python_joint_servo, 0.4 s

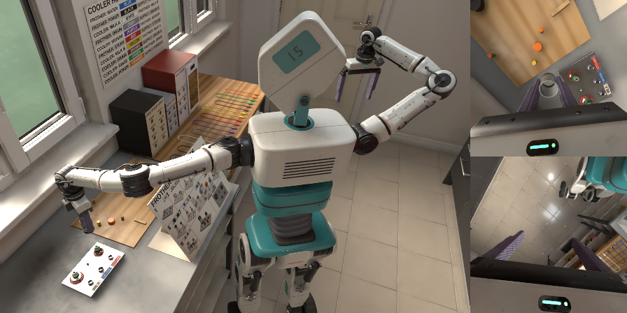R joints -4 124 34 108 -49 102 -146, 330 -345 417, 0 0 -100, 0 100 0, 128. L joints 77 115 -101 65 106 -72 70, 98 770 93, 0 0 -100, -84 -54 0, 41. Torso joints 395. Base. Camera -815 407 1156, 74 -16 -65, -19 -98 3
right.servo_j([-0.075, 2.156, 0.588, 1.876, -0.849, 1.787, -2.552])
right.gripper.move(0.128)
left.servo_j([1.341, 2.005, -1.767, 1.136, 1.845, -1.249, 1.219])
left.gripper.move(0.041)
torso.move(0.395)
base.move(0.000, 0.000, 0.000)

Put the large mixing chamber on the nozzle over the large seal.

left.servo_j([1.346, 2.110, -1.818, 1.052, 1.903, -1.253, 1.308])
left.gripper.move(0.031)
